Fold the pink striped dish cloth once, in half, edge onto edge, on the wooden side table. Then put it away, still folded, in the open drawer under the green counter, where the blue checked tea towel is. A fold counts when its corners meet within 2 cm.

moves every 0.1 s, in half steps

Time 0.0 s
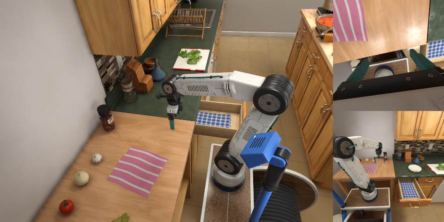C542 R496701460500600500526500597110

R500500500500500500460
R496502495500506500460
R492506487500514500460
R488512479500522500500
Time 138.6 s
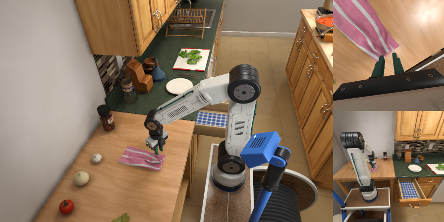C542 R472732434500600499570501571022

R515524510500486500500
R516532511502482501500
R515534510501482503500
R510534507
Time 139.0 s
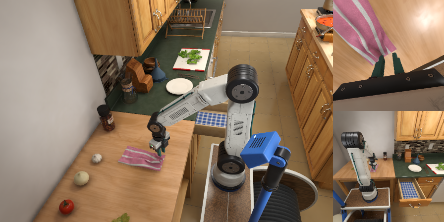C542 R475739436499600499561502579022

R503534502
R501532498
R498526496
R495520494500498500500
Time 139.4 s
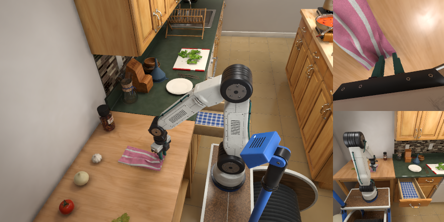C542 R475746436499600499560502580022

R494514491
R496506492
hold
hold
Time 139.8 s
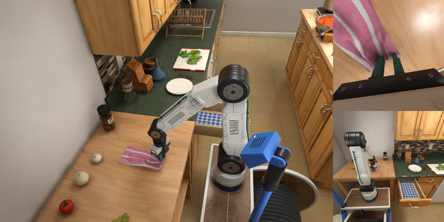C542 R474747435499600499560502580022

hold
R500502500
hold
R500504500
R500504500
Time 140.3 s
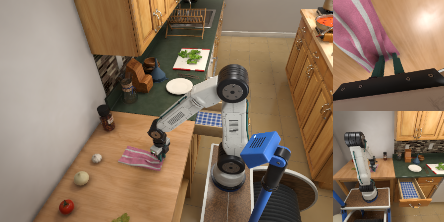C542 R474748435499600498560502580022

R500504500
R500504500
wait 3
R500502500
R500504500
hold
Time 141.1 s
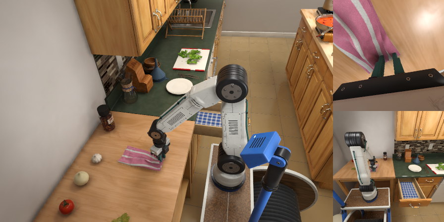C542 R474749435499600498560502580022

hold
hold
R500504500508502496500
R500502500513502492492
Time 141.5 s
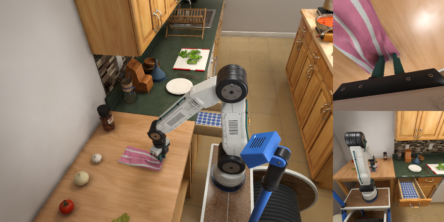C542 R474749434501600502560498580022

R500502500509500494500
R500502500505500496486
R499502497
R496504495501500498495
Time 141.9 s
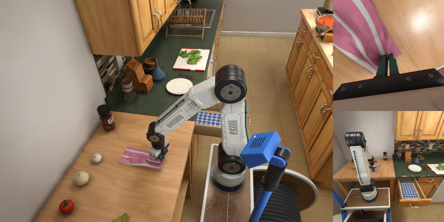C542 R474748434504600505560494580002

R495504494501500498500
R497504493504500498500
R497504493
R496504495
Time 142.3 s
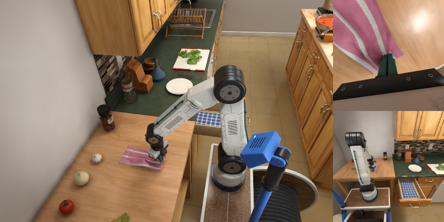C542 R473748433505600507560491579002

hold
hold
R498502499
R498500499496500502500
R501492498491500506500
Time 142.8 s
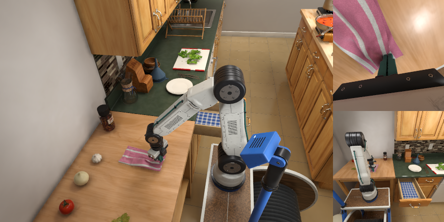C542 R473748433504600505560494580002

R500484500489500509500
R497478501493500507500
R497478501
R499486502
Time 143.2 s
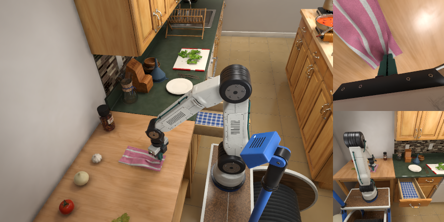C542 R472744433500600501560500580002

hold
R500500500
hold
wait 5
R504500512500494500500
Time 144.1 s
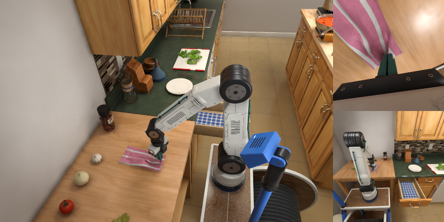C542 R472744433500600501560500580002

R509500523498486499500
R511500527498484499500
R509502526500484500500
R508508520500486500500
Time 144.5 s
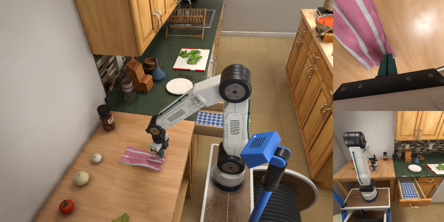C542 R474744438500600500551500586002

R508514513500488500500
R508516510500488500500
R506514509500490500500
R504508505500494500500
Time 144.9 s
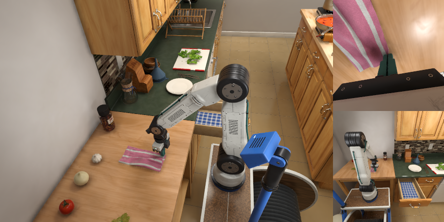C542 R476747441500600499543500590002

hold
hold
R499500494502496501500
R500502490502492501500
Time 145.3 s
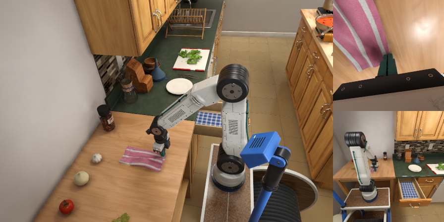C542 R476747440500600500540500592002

R500502493
R499502497500498500515
hold
hold
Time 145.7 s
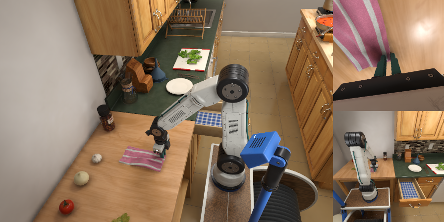C542 R476748440500600500539500592017

hold
R501498503
R503496507
R505494511
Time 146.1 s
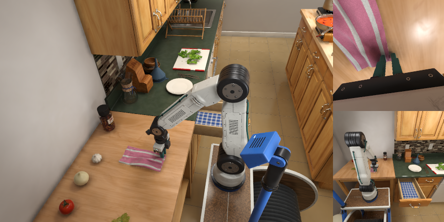C542 R476747441500600500539500592017

R505496513503500499500
R506500516504500498500
R505504513
R504506508
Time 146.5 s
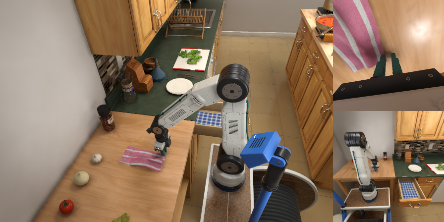C542 R477748444501600502539498592017

R502506504
R500506500
R499506497
R499506497
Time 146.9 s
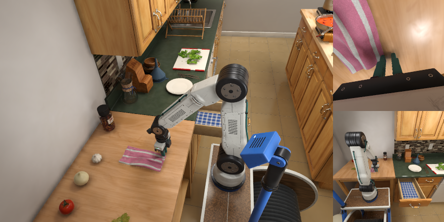C542 R477749444501600502539498592016

hold
R501506498
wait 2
R501500498501500498492
R499496497500500500500
R491496489493496503500
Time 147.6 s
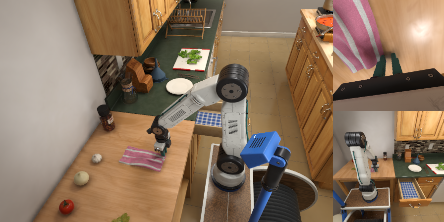C542 R477748443500600501538499592017

R482496480487494505500
R479498481484496506500
R484502484487498505500
R491506492493500503497
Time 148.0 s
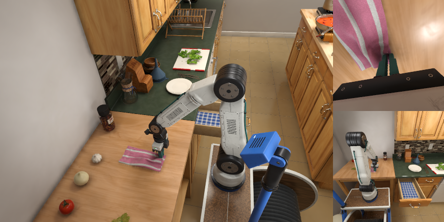C542 R473748439497600491535509593002

R498508496
R503512499500500500506
R503510499500500500515
R503508499501500498500
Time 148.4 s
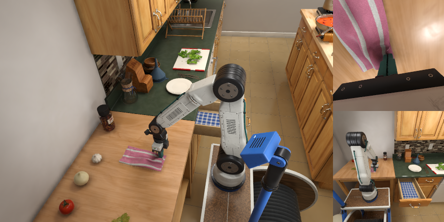C542 R473749439496600491536510593003

R503510499504500498528
R501510496504500498500
R500510490504500498515
R497510486504500498500
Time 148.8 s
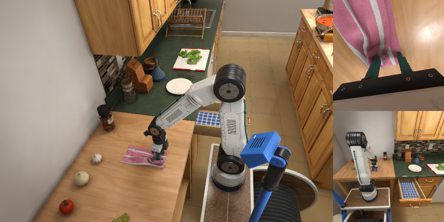C542 R472748438497600495536505593045

R497510486502500497514
R497510483501500498500
R497510483500500500513
R495510482500500500500
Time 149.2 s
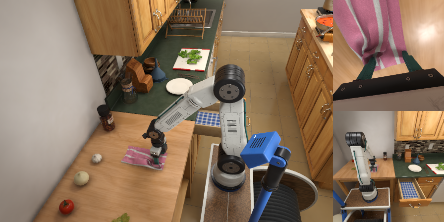C542 R471749435499600498536502593072

R494508484498500499512
R495508482
R496508485497500501500
R494508484
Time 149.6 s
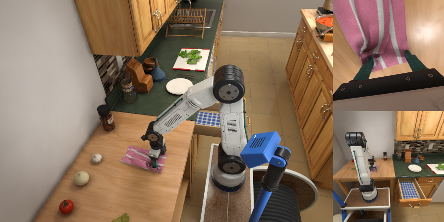C542 R470749432499600499536501593084

R496508485
R498508489
hold
hold
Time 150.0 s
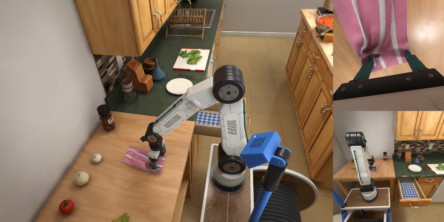C542 R470749430499600499535501593084

R501508498
hold
R501504498501500498500
R502502501508500496490
R502500501509500497490
R500500500509500497466
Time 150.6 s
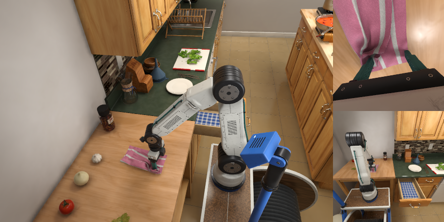C542 R470748430501600503535496593084

R497502493
R496504485504500498460
R495504482504500498475
R495504482503500499473
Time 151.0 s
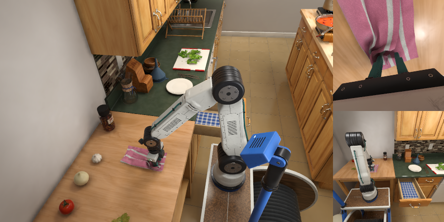C542 R469748427502600507535493593032

R494504481501500498500
R492502483502500497492
R492504483504500498500
R494504484503500499495
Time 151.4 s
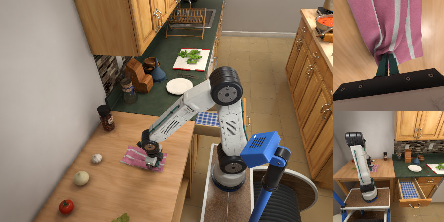C542 R467748424504600509535491593007

R495504487
R495504489
R498504492
R499504494
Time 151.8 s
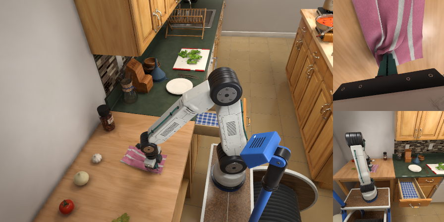C542 R466748421504600509535490593002

hold
R499502497
R499502497499500502500
R500500500496500502500
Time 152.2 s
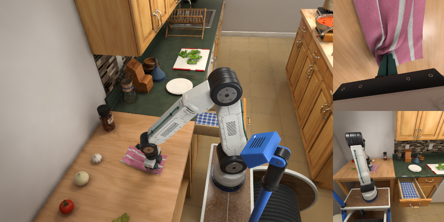C542 R466748420503600509535491593002

R500492500491504503500
R499482502487508505500
R500474507492512504500
R500472510496516502500
